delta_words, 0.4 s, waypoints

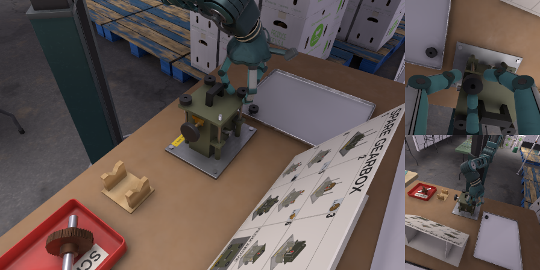R 105 408 565, 1 100 0, -78 0 -62, 42, tips 0 -29 152, 25 15 152, -25 15 152. Base. Camera 571, 1 70 71, 100 -1 0

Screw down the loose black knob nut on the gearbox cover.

R right 0 tipaway 0 close 31t500521493i476486489m524486489 B500500500
